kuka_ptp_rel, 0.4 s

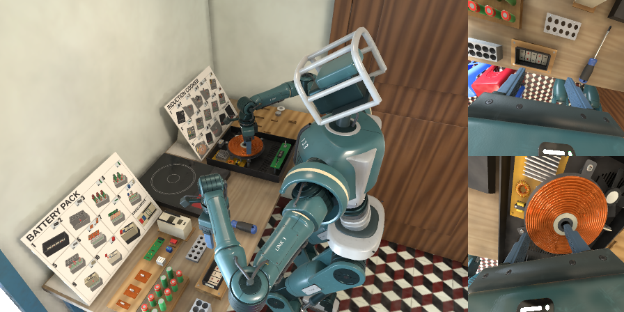R joints 77 53 -84 108 -99 89 23, 437 -233 882, 0 -1 -100, 52 -85 0, 70. L joints 61 81 -52 134 -86 100 52, 312 312 970, 0 -1 -100, 1 -100 1, 80. Torso joints 371. Base. Camera -57 912 1856, 34 -69 -64, -91 -41 -4

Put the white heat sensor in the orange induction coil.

R: PTP_REL {A1 1.09, A2 9.92, A3 -0.29, A4 -1.91, A5 2.03, A6 -0.09, A7 -22.23}
R: GRIP(27.6)
L: PTP_REL {A1 -0.25, A2 0.05, A3 -0.19, A4 0.00, A5 -0.30, A6 -0.31, A7 -0.08}
SET_torso({t1 1.8})
